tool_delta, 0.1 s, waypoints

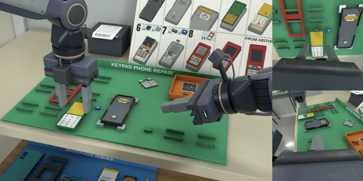R 79 408 596, -80 45 39, 43 0 90, 0. L -135 425 628, 0 100 0, 92 0 -39, 55. Camera 468, 1 52 85, 100 -2 0

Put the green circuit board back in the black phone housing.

R500500500501500500500 L499500505501500489500
